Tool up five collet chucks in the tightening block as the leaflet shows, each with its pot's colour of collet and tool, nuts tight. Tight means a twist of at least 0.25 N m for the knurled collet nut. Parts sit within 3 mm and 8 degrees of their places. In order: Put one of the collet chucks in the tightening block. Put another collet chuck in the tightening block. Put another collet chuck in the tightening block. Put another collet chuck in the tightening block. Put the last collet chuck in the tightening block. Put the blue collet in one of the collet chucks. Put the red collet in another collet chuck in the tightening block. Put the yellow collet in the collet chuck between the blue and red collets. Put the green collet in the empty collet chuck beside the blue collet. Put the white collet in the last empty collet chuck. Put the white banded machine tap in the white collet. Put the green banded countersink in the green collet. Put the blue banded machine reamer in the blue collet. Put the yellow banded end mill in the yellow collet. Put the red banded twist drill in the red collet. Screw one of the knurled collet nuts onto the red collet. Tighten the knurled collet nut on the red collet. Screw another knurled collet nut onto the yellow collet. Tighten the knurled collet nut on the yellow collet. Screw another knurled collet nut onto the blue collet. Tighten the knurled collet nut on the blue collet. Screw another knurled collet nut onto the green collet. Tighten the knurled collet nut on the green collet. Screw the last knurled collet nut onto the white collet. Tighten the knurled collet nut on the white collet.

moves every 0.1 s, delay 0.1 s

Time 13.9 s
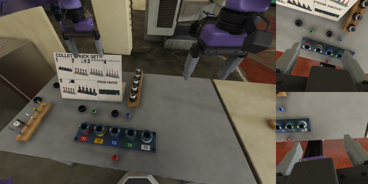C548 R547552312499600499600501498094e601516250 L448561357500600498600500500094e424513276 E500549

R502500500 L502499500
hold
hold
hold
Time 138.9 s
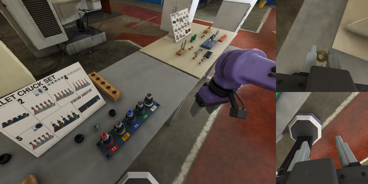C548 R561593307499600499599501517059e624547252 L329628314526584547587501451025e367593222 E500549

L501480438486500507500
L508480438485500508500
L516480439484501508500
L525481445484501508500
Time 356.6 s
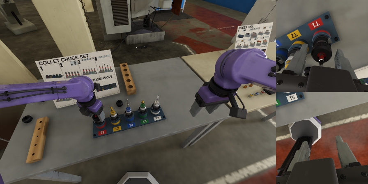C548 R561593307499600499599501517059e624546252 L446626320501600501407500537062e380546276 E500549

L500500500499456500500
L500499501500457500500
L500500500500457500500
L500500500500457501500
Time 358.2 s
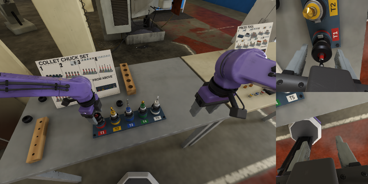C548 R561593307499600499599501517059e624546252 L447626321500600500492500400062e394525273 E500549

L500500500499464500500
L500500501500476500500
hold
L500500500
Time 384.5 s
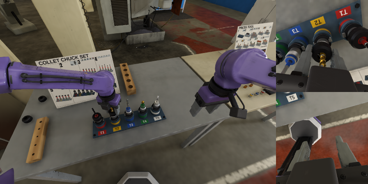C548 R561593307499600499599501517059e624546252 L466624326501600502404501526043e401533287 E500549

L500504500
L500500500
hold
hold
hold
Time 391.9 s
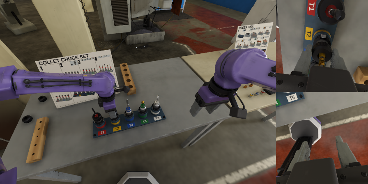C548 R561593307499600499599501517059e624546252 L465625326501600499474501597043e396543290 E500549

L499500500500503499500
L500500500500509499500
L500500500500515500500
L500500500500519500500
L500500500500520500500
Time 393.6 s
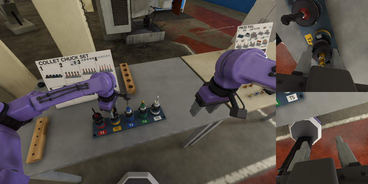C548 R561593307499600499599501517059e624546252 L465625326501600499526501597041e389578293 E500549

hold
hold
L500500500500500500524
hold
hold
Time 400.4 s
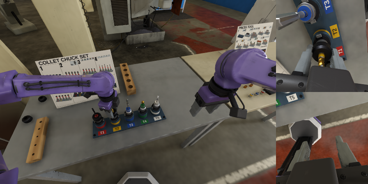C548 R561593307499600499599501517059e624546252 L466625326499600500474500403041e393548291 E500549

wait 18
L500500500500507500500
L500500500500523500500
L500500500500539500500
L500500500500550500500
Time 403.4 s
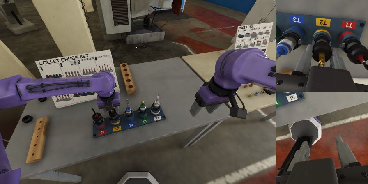C548 R561593307499600499599501517059e624546252 L466625325500600501400500490041e391555292 E500549

L500500500500556500500
L500500500500556500500
L500500500500556500500
L500500500500556500500
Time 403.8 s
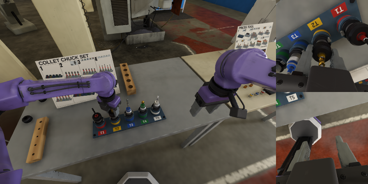C548 R561593307499600499599501517059e624546252 L465625326501600501412500548041e390558292 E500549

L500500500500556500500
L500500500500556500500
L500500500500551500500
L500500500500541500500
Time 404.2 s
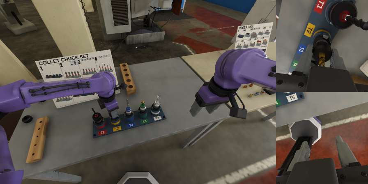C548 R561593307499600499599501517059e624546252 L465625326501600500455500589041e390561293 E500549

L500500500500531500500
L500500500499524500500
L500500499499521500500
L500500499499520500500
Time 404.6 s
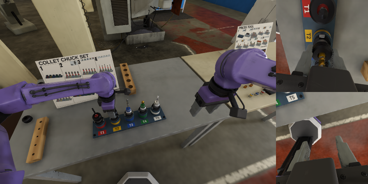C548 R561593307499600499599501517059e624546252 L465625326501600500493500600041e389563293 E500549

L500500499500521500500
L500500499500521500500
L500500500500519500500
hold
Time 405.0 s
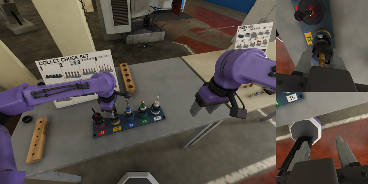C548 R561593307499600499599501517059e624546252 L465625326501600500515500599041e389568293 E500549

hold
hold
hold
hold
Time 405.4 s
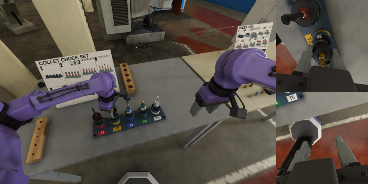C548 R561592307499600499599501517059e624546252 L465625326501600499526500597041e389578294 E500549

L500500500500500500524
hold
hold
hold
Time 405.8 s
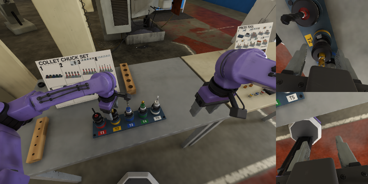C548 R561593307499600499599501517059e624546252 L465625326501600499526501597063e389578294 E500549

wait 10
L500500500500496500500
L500500500500485500500
L500500500500472500500
L500500500500463500500
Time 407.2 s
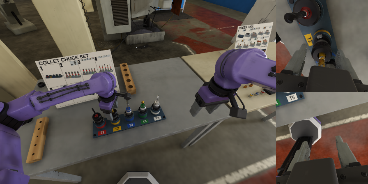C548 R561593307499600499599501517059e624546252 L465625326501600499518501598065e389578294 E500549

L500500499500458500500
L499499500500457500500
L499499500500457500500
L500500500500457500500
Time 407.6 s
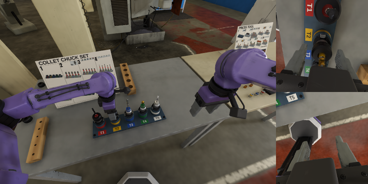C548 R561593307499600499599501517059e624546252 L465625326501600500475501597065e389573294 E500549

L500500499500457500500
L501500499500457500500
L500500499500457500500
L500500500500457500500
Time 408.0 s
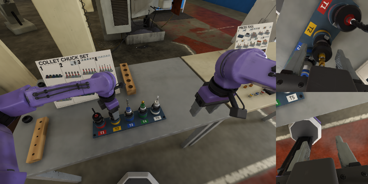C548 R561593307499600499599501517059e624546252 L465625326501600500439501579065e389569293 E500549

L500500500500457500500
L500499500500457500500
L500499500500457501500
L500499500500457501500
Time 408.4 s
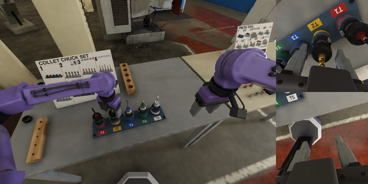C548 R561593307499600499599501517059e624546252 L465625325501600500410501543065e389565293 E500549

L500500500500457501500
L500500500500457500500
L500500500500457500500
L500500500500457500500
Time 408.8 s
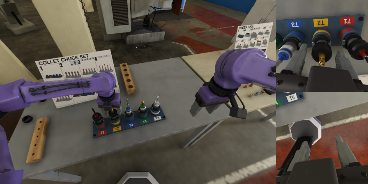C548 R561593307499600499599501517059e624546252 L466625325500600500400500492065e390560293 E500549

L500500500500457500500
L500500500500456500500
L500500500500457500500
L500499500500457500500
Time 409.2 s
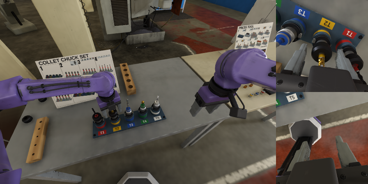C548 R561593307499600499599501517059e624546252 L466625325500600500414500448065e391556292 E500549

L500499500500457500500
L500499500500457501500
L500500500500457501500
L500500500500461500500
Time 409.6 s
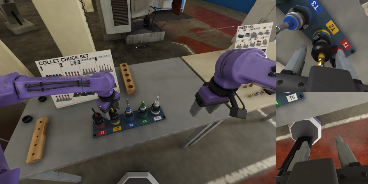C548 R561593307499600499599501517059e624546252 L466625325499600500446500416065e392551291 E500549

L500500500500472500500
hold
hold
hold
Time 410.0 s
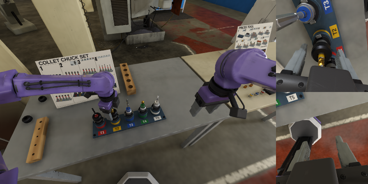C548 R561593307499600499599501517059e624546252 L466625326499600500473500404065e393547291 E500549

hold
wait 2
L500500499500500500496
hold
L500500499500500500496
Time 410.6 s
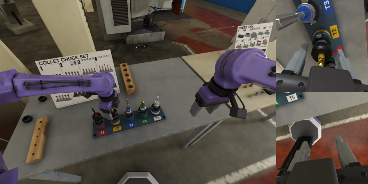C548 R561593307499600499599501517059e624546252 L467625326499600500474500403061e393547291 E500549

hold
L500499500500500500496
hold
L499500501500500500496
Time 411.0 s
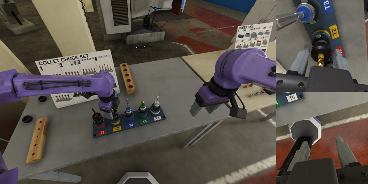C548 R561593307499600499599501517059e624546252 L467625325499600500474500403053e393547291 E500549

hold
L500500500500500500496
L500500500
L500500500500500500496
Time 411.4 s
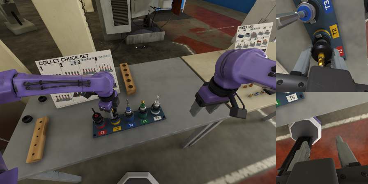C548 R561593307499600499599501517059e624546252 L466625326499600500474500403045e393547291 E500549

L500500500
L500500499500500500496
hold
hold
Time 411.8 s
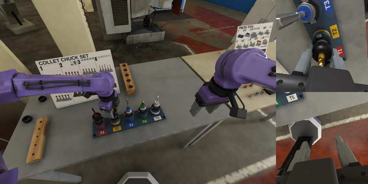C548 R561593307499600499599501517059e624546252 L466625326499600500474500403041e393547291 E500549

hold
L500500500
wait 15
L500500500500505500500
L500500500500520500500
L500500500500536500500
L500500500500548500500
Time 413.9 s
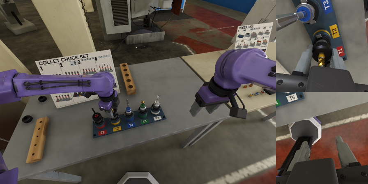C548 R561593307499600499599501517059e624546252 L466625326499600500469500405041e393547291 E500549

L500500500500553500500
L500500500500555500500
L500500499500555499500
L500500499500556499500
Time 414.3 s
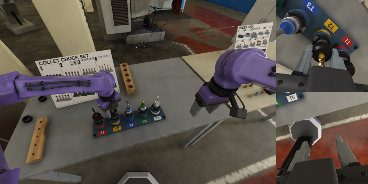C548 R561592307499600499599501517059e624546252 L466625325499600500425500433041e392550291 E500549

L500500499500556499500
L500500499500556500500
L500500499500556500500
L500500500500556500500
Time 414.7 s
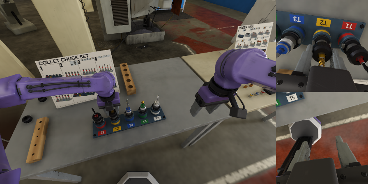C548 R561593307499600499599501517059e624546252 L466625325500600501401500487041e391554292 E500549

L500500500500556500500
L500500500500556499500
L500500500500556500500
L500500500500555500500
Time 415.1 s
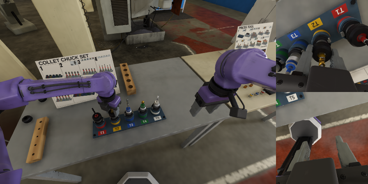C548 R561593307499600499599501517059e624546252 L466625325500600501408500538041e391557293 E500549

L500500500499555500500
L500500500499556500500
L500500500499553500500
L500500500500544499500
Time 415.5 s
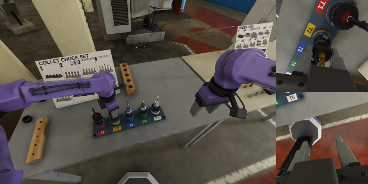C548 R561593307499600499599501517059e624546252 L465625326500600500451500587041e390560293 E500549

L500500500500533499500
L500500500500525499500
L500500499499522500500
L500500499499521500500
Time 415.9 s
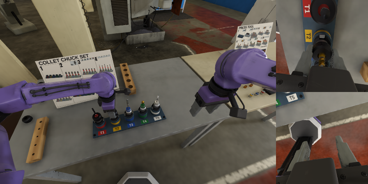C548 R561593307499600499599501517059e624546252 L465625326501600500488500599041e390563293 E500549

L500500499500520500500
L500500499500520500500
L500500499500519500500
L500500500499514500500
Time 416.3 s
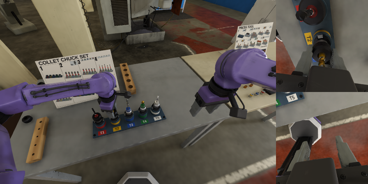C548 R561593307499600499599501517059e624546252 L465625326501600500513500599041e389566293 E500549

hold
hold
hold
hold
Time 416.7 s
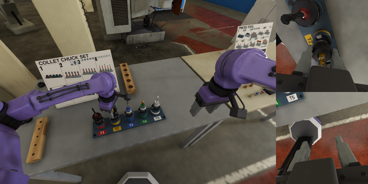C548 R561592307499600499599501517059e624546252 L465625326500600499525501597041e389577294 E500549

hold
L500500500500500500524
hold
hold
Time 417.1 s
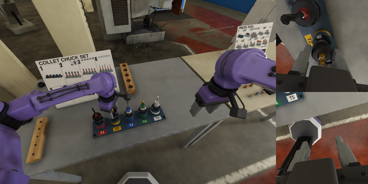C548 R561593307499600499599501517059e624546252 L465625326500600499525501597063e389577294 E500549

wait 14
L500500500500493500500
L500500500500481500500
L500500500500469500500
L500500500500461500500
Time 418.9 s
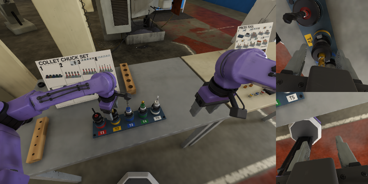C548 R561593307499600499599501517059e624546252 L465625326500600499523501597065e389577294 E500549

L500499500500458500500
L499500499500457500500
L499500499500457500500
L500500499500457500500
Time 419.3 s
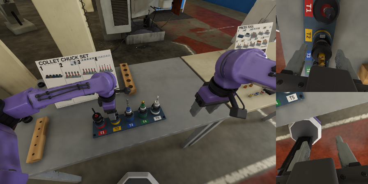C548 R561593307499600499599501517059e624546252 L465625326501600499477501597065e389573294 E500549

L501500500500457500500
L501500500500457500500
L500500500500457500500
L500499500500456500500
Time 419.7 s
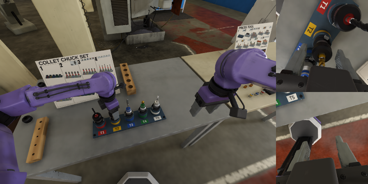C548 R561593307499600499599501517059e624546252 L465625326501600500441501580065e389568294 E500549

L499499500500456500500
L500499500500457500500
L500500500500457501500
L500500500500457501500
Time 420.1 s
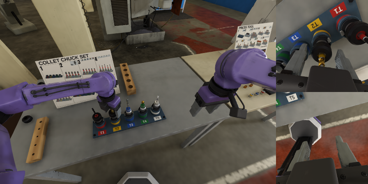C548 R561593307499600499599501517059e624546252 L466625325501600500408501539065e389564293 E500549

L500500500500457501500
L500500500500457500500
L500500499500457500500
L500500499500457500500
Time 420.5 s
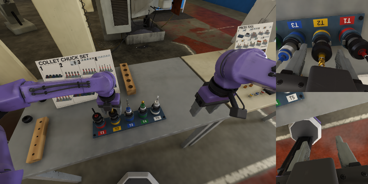C548 R561593307499600499599501517059e624546252 L466625325500600500400500494065e390559293 E500549

L500500499500457500500
L500499500500457500500
L500499500500457500500
L500500500500457500500
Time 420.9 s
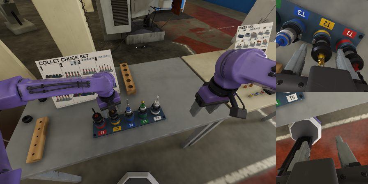C548 R561593307499600499599501517059e624546252 L466625325500600500413500450065e391555292 E500549

L500500500500457500500
L500500500500457500500
L500499501500457500500
L500500500500464501500
